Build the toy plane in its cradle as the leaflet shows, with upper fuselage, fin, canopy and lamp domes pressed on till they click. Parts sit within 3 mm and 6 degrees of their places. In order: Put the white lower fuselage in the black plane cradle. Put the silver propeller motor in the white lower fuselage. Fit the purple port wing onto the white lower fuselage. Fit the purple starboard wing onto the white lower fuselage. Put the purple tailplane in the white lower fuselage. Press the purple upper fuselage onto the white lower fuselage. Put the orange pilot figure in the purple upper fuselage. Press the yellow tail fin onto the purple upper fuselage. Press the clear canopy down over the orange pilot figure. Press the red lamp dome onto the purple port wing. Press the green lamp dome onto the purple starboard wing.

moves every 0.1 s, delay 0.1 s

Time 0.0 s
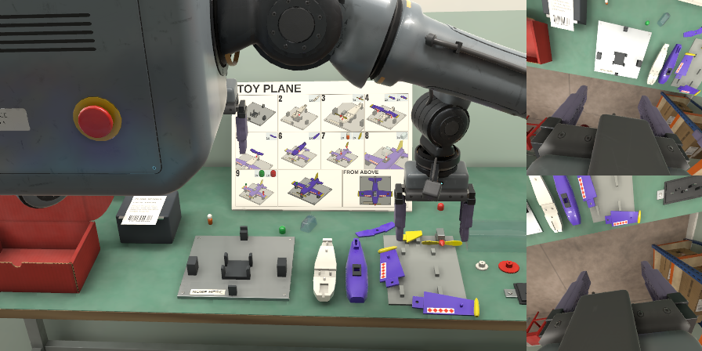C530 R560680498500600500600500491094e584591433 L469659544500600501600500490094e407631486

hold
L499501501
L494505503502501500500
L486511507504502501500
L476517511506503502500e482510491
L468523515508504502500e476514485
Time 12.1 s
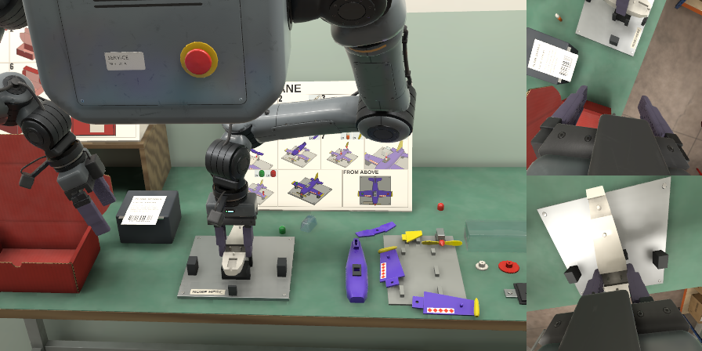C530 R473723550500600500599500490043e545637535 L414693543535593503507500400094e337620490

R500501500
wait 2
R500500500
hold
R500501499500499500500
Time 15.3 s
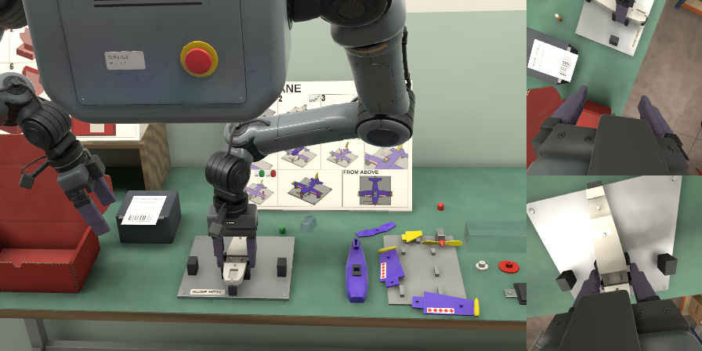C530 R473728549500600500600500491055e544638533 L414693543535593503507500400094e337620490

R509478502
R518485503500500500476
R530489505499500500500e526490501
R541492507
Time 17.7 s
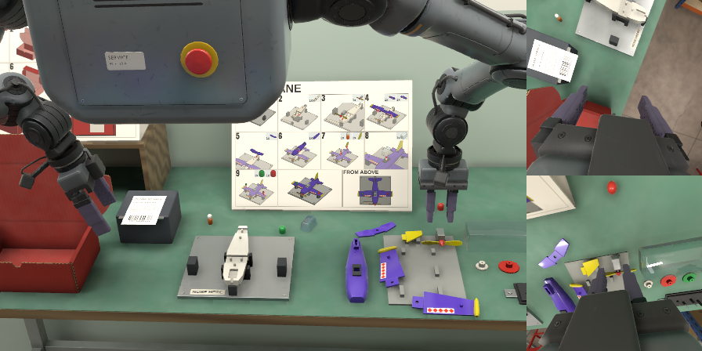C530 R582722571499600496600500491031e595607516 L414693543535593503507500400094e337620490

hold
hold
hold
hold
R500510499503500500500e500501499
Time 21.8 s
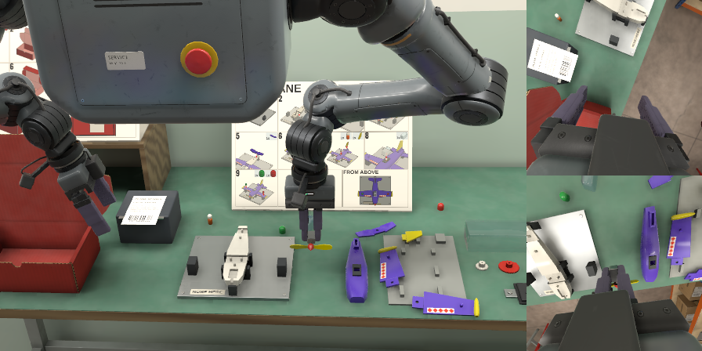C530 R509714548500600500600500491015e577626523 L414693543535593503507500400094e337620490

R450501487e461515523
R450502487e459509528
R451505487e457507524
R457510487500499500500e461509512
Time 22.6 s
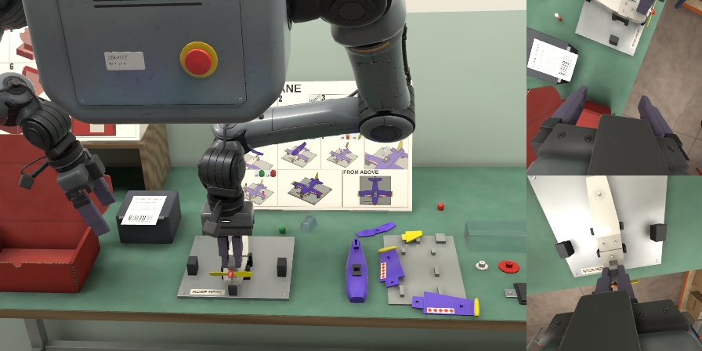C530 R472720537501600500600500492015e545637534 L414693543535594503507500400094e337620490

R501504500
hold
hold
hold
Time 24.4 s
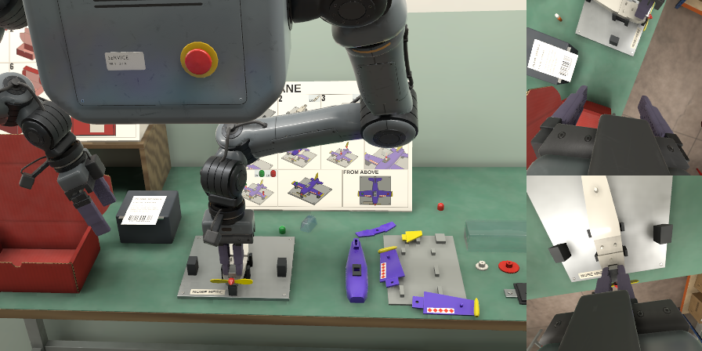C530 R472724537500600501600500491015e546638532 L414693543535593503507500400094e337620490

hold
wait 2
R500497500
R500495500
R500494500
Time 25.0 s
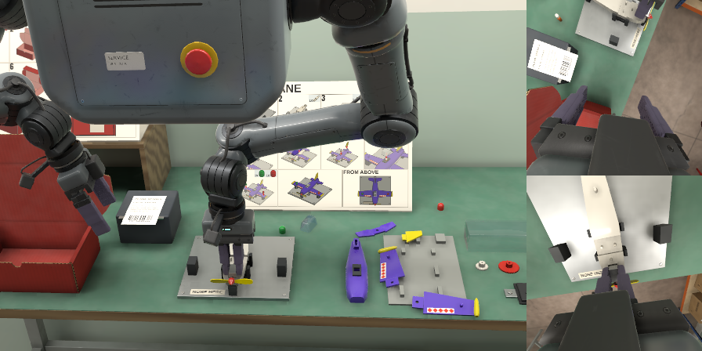C530 R472723537500600501600500491015e546638532 L414693543535593503507500400094e337620490

R500494500
hold
hold
hold
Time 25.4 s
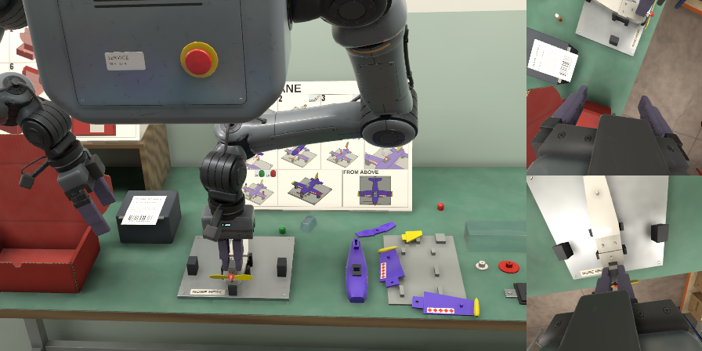C530 R472721537500600501600500491015e546638533 L414693543535593503507500400094e337620490

R499500500
R499501500
R499502500
R500502500
R500503500
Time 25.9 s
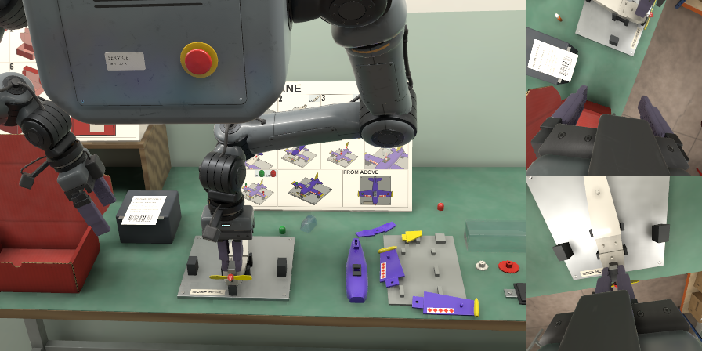C530 R472721537500600501600500491015e545638533 L414693543535593503507500400094e337620490

R500504500
R500504500500501500500
R500504500
R500504500
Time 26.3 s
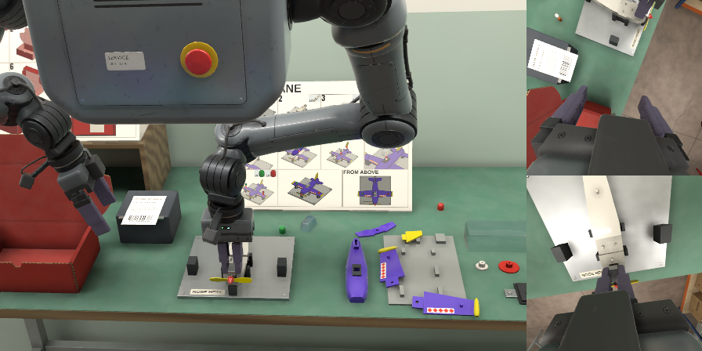C530 R472723537500600501600500490015e545639532 L414693543535593503507500400094e337620490

R500503500
R500502500
hold
hold
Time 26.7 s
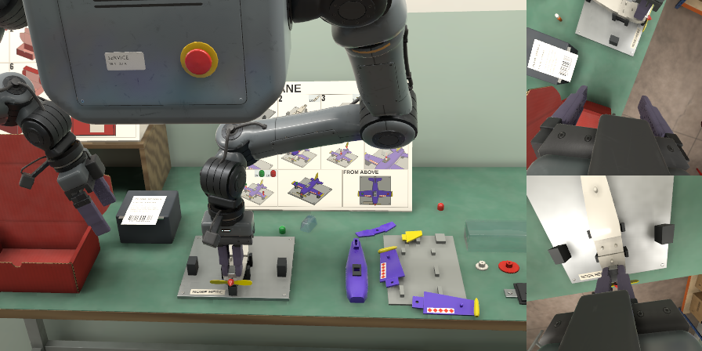C530 R472724537500600501599500490015e545639532 L414693543535593503507500400094e337620490

hold
R500500500500500500514
R500500500500500500513
hold
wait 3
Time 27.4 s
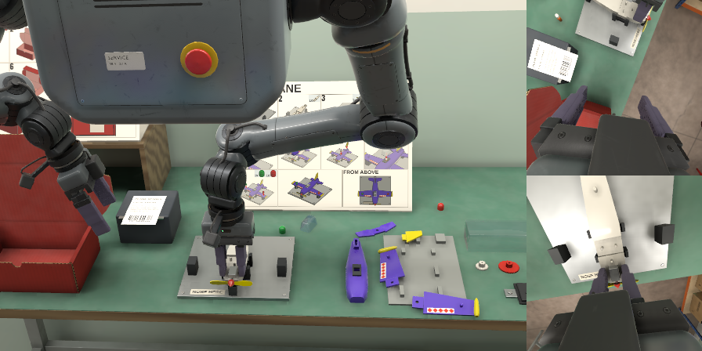C530 R472725537500600501599500490029e546639532 L414693543535593503507500400094e337620490

hold
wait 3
R500488500
R502476499500499500532
R510478497500495499500e506495506
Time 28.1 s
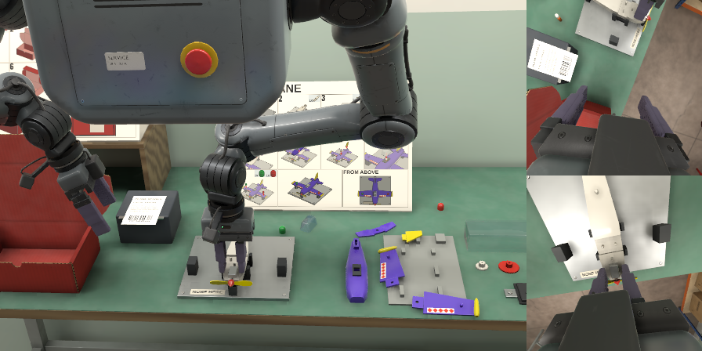C530 R472721537500600501600500490028e546639532 L414693543535593503507500400094e337620490

R520485495500491499500e516489509
R536490492499486499500e531486503
R549493489499481498500e545483494
R557495486500478498500e553479486
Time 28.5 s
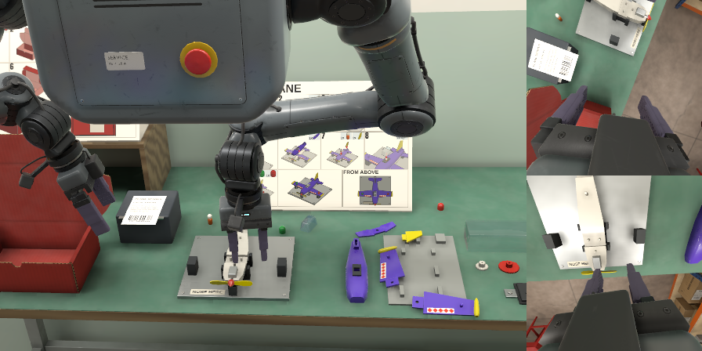C530 R484714535501600501600499508052e553635534 L414693543535593503507500400094e337620490

R559497485500477499500e558473480
R560499485500477499500e558468476
R561500486500476499500e555462471
R560501486500476499500e551458466
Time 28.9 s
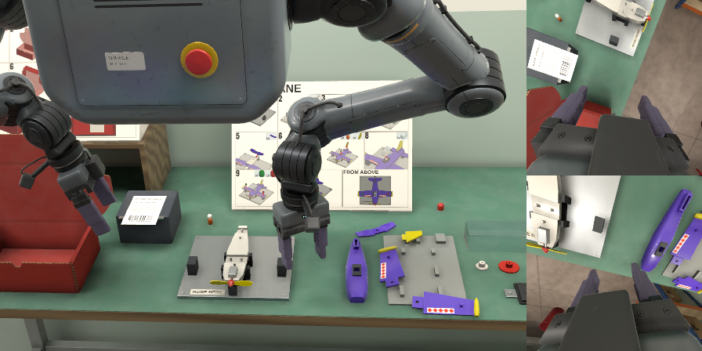C530 R511713528503600502591497542060e578623526 L414693543536593503507500400094e337620490

R559502486501476499500e545455463
R559504486501476499500
R560505486501476499500
R560506486501476499500
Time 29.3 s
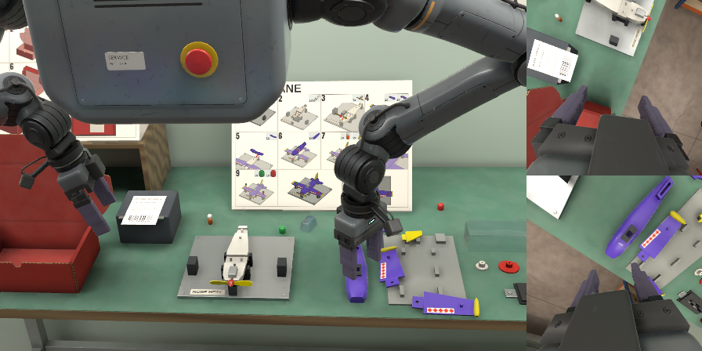C530 R538714523504600504570495572060e599604511 L414693543536593503507500400094e337620490

R560507486501476499500
R559509487502476499500
R557512488502477500500
R548516490501479500500
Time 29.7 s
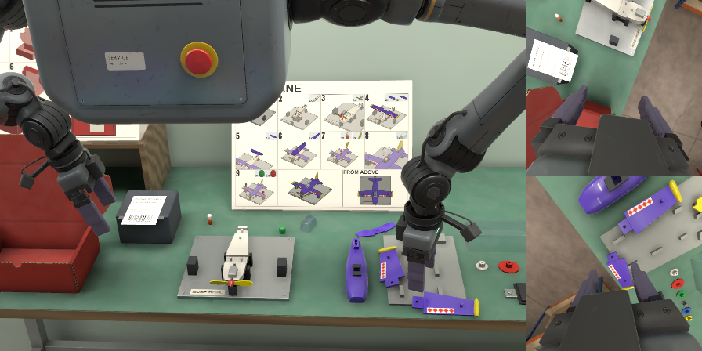C530 R565718517503600507539492592060e607588496 L414693543536593503507500400094e337620490

R536518493501483499500
R518512496501490499500
R505504499
hold
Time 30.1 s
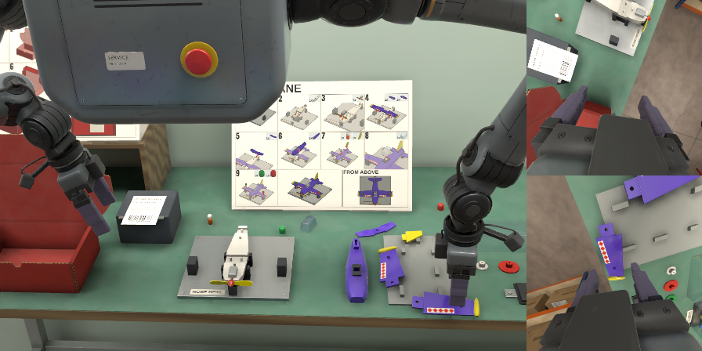C530 R578724515502600509519491598060e608585492 L414693543535593503507500400094e337620490

hold
R499507500499500501500
R500513500498499501500
R500514501
R500514501499500500500e497511511
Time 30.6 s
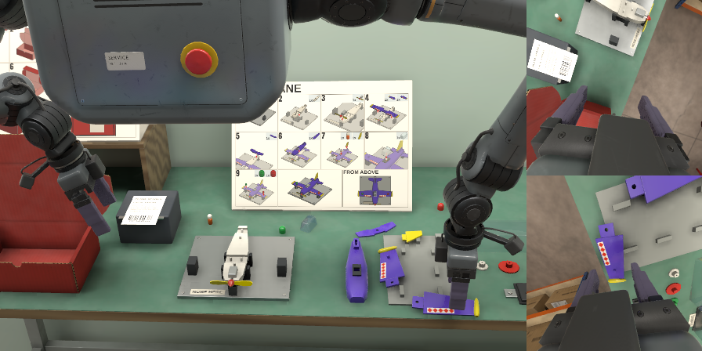C530 R578727515501600507519492598060e607588494 L414693543535593503507500400094e337620490

R501514501499500500500
R501512502
R500509500
R500507500
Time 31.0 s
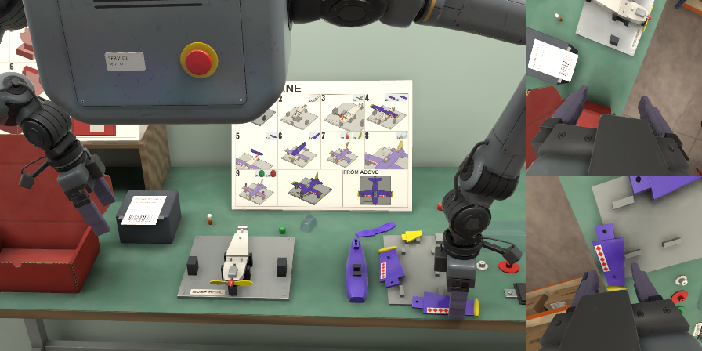C530 R578733516501600506518494598060e606592498 L414693543535593503507500400094e337620490

hold
hold
R499500500500500500466
hold
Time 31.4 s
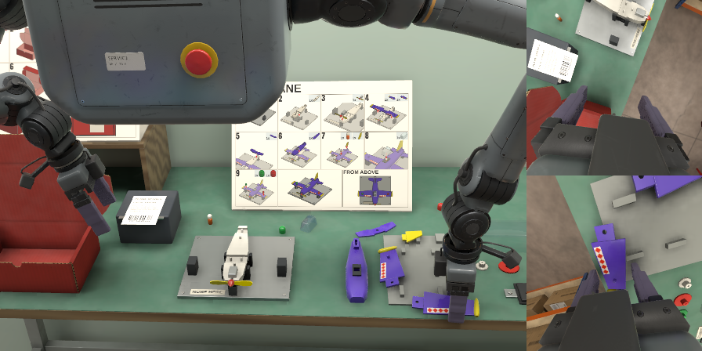C530 R578735516501600506518494598060e605594499 L414693543535593503507500400094e337620490

hold
hold
hold
hold
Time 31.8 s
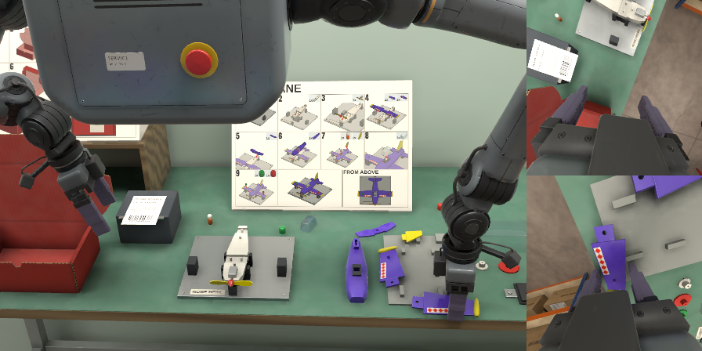C530 R578735516501600506518493598044e605594499 L414693543535593503507500400094e337620490

hold
R500500499
hold
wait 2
R500489500
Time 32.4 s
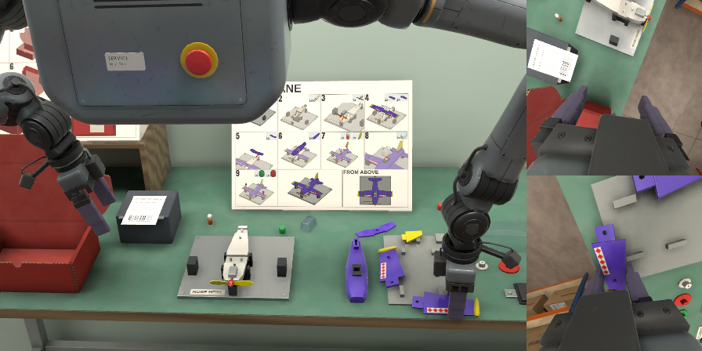C530 R578735516501600506518494598041e605594498 L414693543535593503507500400094e337620490

R499477500
R496476502499500500500
R488480506498499500500
R473483511497499500500
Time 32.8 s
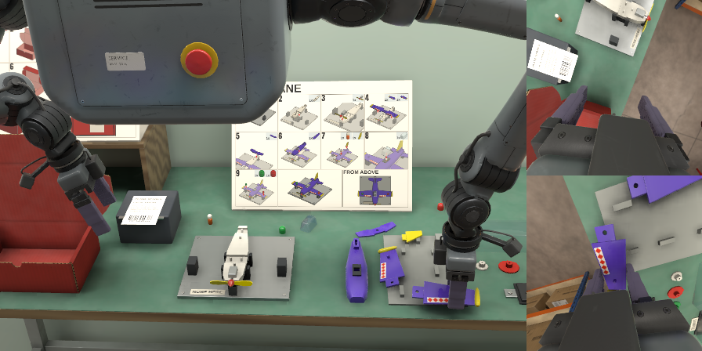C530 R577727516501600506518494598041e607588495 L414693543536593503507500400094e337620490

R462484514496499500500
R456486517496498501500
R454489519496498501500
R454492519496499500500e488521535
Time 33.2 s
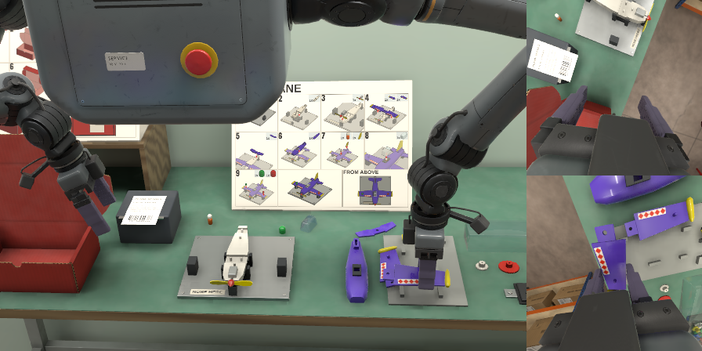C530 R562720522501600501516499599041e606590500 L414693543535593503507500400094e337620490

R453493519496499500500
R453493519495498500500
R453495519495498500500
R453497520496498500500
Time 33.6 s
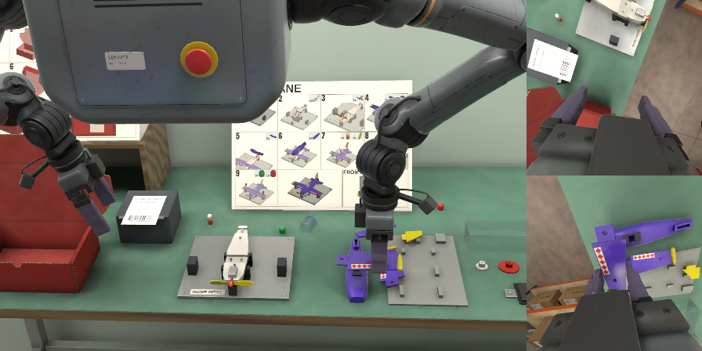C530 R541716529500600494514505599041e599600516 L414693543535593503507500400094e337620490

R452498519496498500500e466523543
R452499518496499500500e462520542
R453500519496499500500
R453502519495498500500
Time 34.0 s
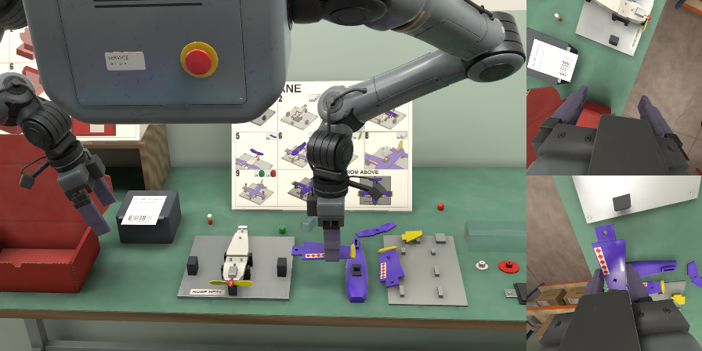C530 R519715538501599489511511599041e584611534 L414693543535594503507500400094e337620490

R453504519495498500500
R457508517497499500500
R466513512497499500500
R482513506
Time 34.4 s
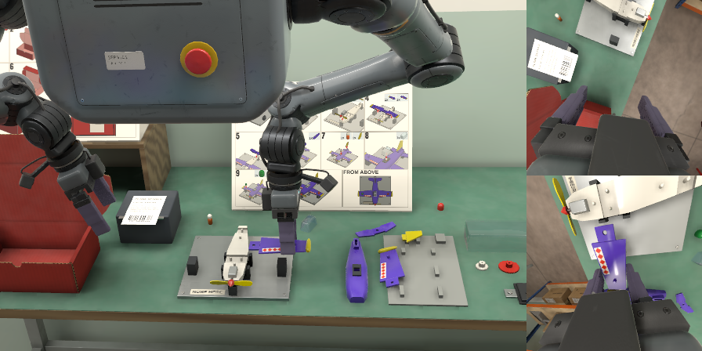C530 R498717545501598482509518598041e564618547 L414693543535594503507500400094e337620490

R495509502
R502506500
hold
R500501500
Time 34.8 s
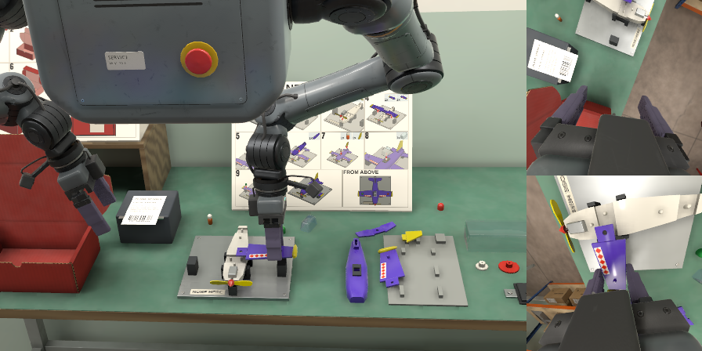C530 R494722547502598480509520598041e558621548 L414693543535593503507500400094e337620490

hold
hold
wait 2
R500501500500500501500
R500502499
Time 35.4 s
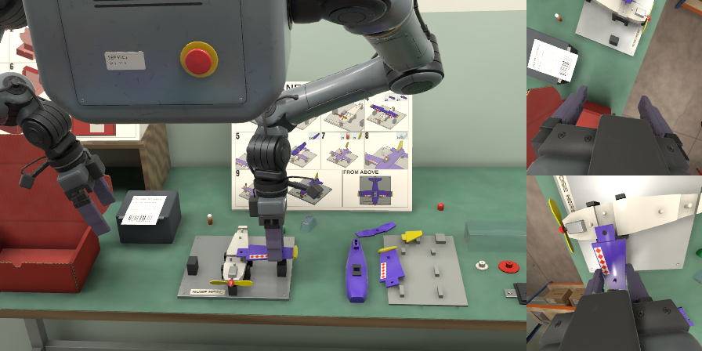C530 R494722547501598480509519598041e558621548 L414693543535593503507500400094e337620490

R500502499
R500503500
R500503500
R500504500
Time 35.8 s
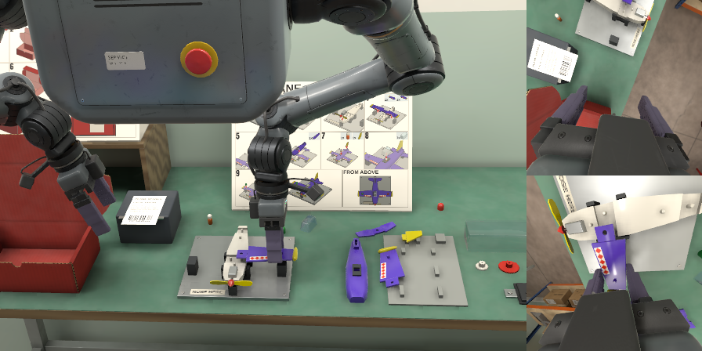C530 R494723547501598480508520598041e558622547 L414693543535593503507500400094e337620490

R500504500
R500504501
R500505501
R500505500
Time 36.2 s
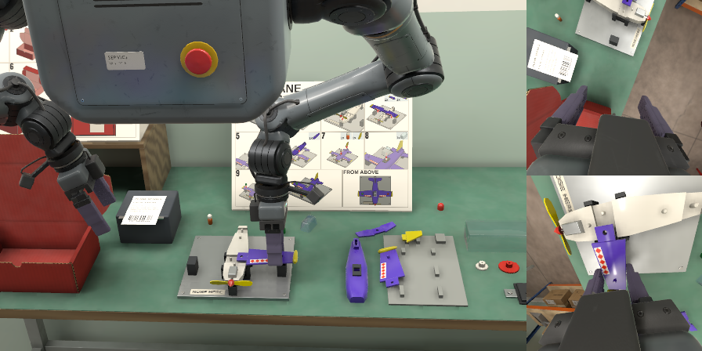C530 R494725547500598480508520598041e557622547 L414693543535593503507500400094e337620490

R500503499
R500502500
R500501500
hold
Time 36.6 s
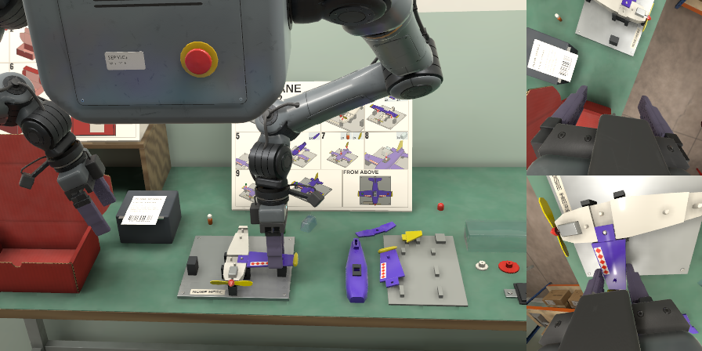C530 R494727547501598480508520598041e557623546 L414693543535593503507500400094e337620490

hold
hold
R500500500500500500515
R500500500500500500513
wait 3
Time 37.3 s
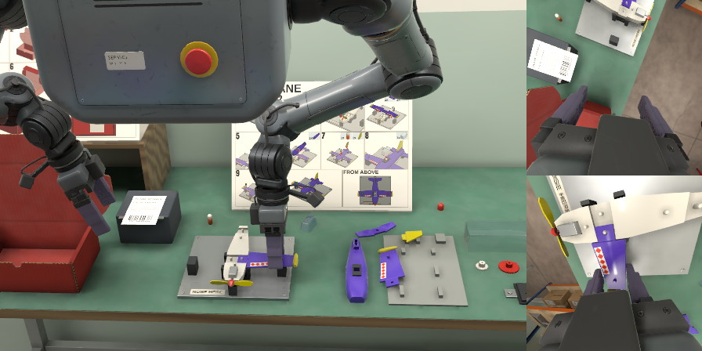C530 R494727547501598480508520598050e557623546 L414693543535593503507500400094e337620490

hold
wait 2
R500490502
R501480504500501500505e506490507
R507479505501507500500
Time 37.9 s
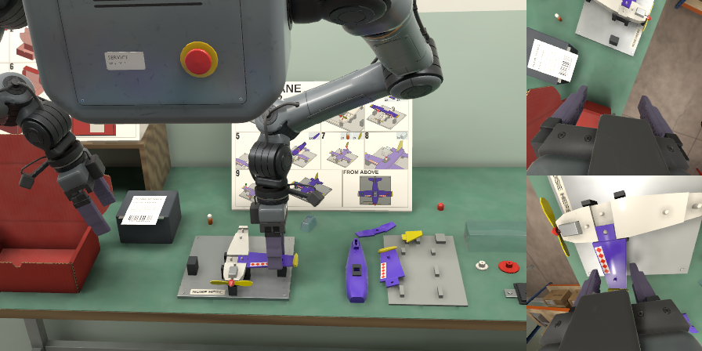C530 R494725547500598480508520598054e557622547 L414693543535593503507500400094e337620490

R515483504502515499500
R527487501504523499500
R536491501505528499497
R542495501505530498500
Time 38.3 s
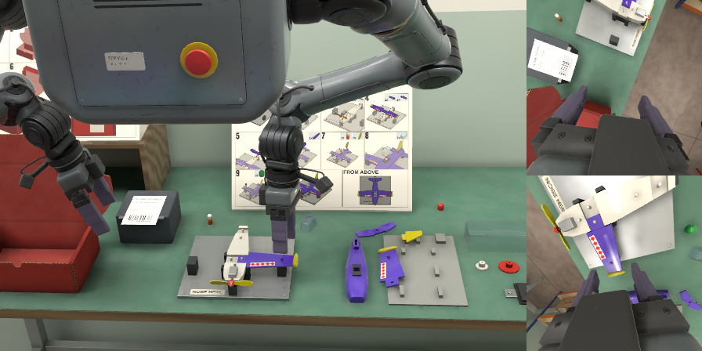C530 R500717549497599484530516594059e568618544 L414693543535593503507500400094e337620490

R543498500505531497500
R543500499504532497500
R543501499504531497500
R543503499504531496500e524485474
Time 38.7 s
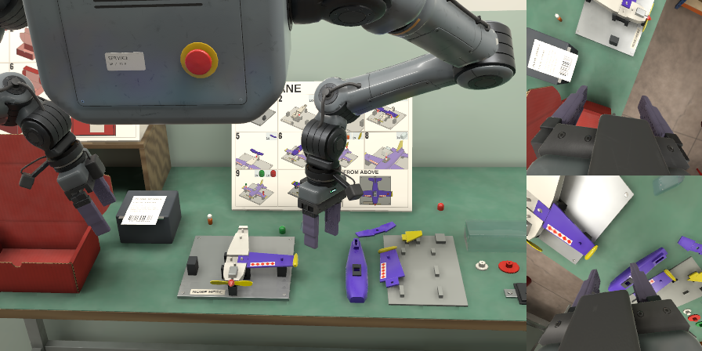C530 R519715549496600494571507570056e585613530 L414693543536593503507500400094e337620490

R543505499503531495500
R543507498502531495500
R542510497502531495500
R537516497502529495500
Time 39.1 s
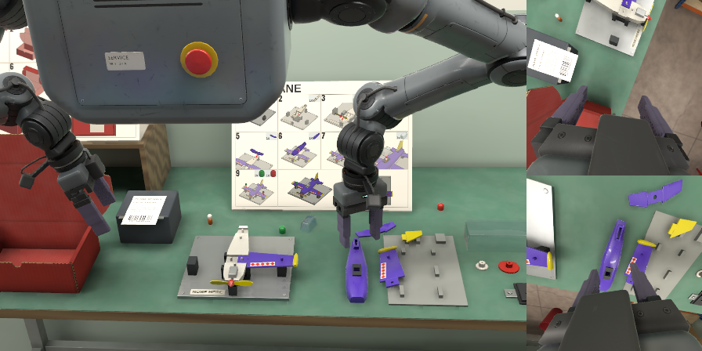C530 R539718549501600499596499529056e594607520 L414693543536593503507500400094e337620490

R529519498501525495500
R516512499500515497500
hold
hold
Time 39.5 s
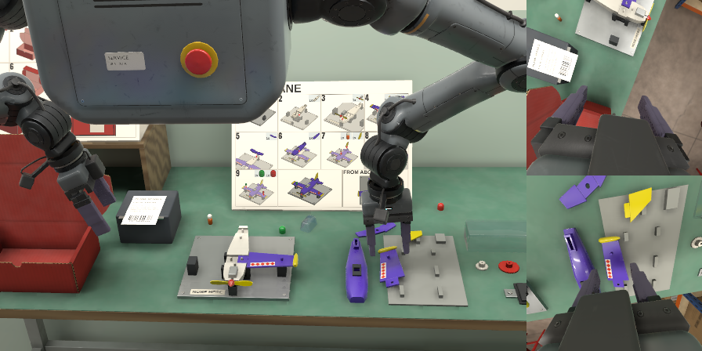C530 R551724548508600499599492493056e596607515 L414693543535593503507500400094e337620490

hold
R501506507500500500496
R502512513
R501514513
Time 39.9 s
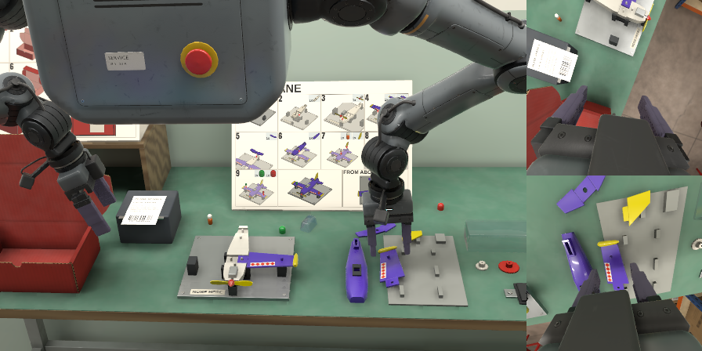C530 R552726550508600499599492492056e595608516 L414693543535593503507500400094e337620490

R501514508500500500507
R501513503
R501512501
R501510500
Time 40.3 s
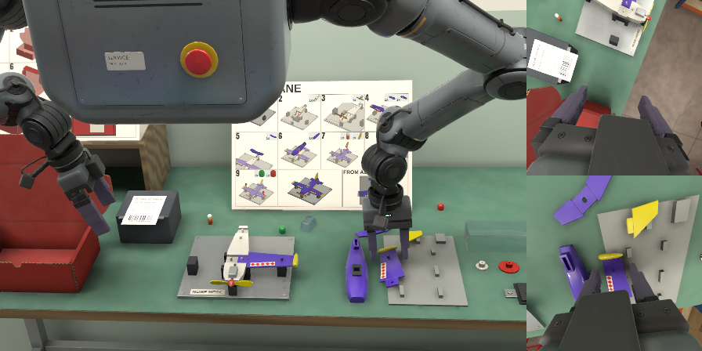C530 R552732554508600499599492492052e592612518 L414693543535593503507500400094e337620490

R500507500e498501503
hold
hold
hold
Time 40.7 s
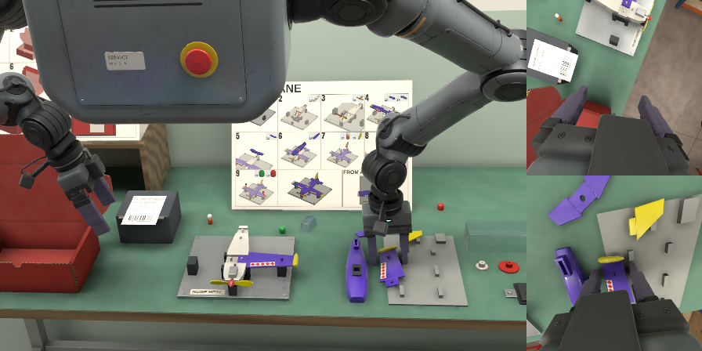C530 R552734554508600499599492492053e591613519 L414693543535593503507500400094e337620490

R500500500500500500471
hold
hold
hold
hold
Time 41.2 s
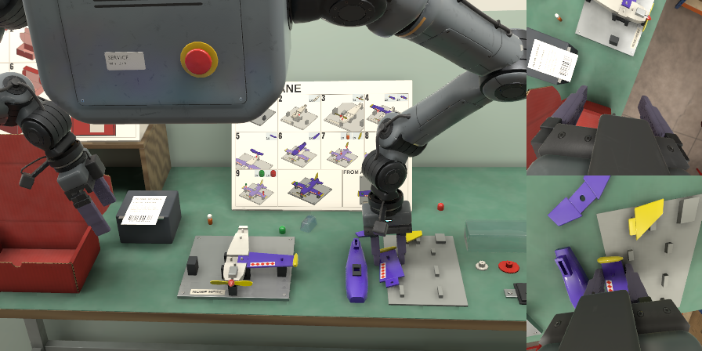C530 R552734554508600499599492492040e591613519 L414693543535593503507500400094e337620490

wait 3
R500488500
R499477500500499500500
R494477500500495501500
R484481501500490502500
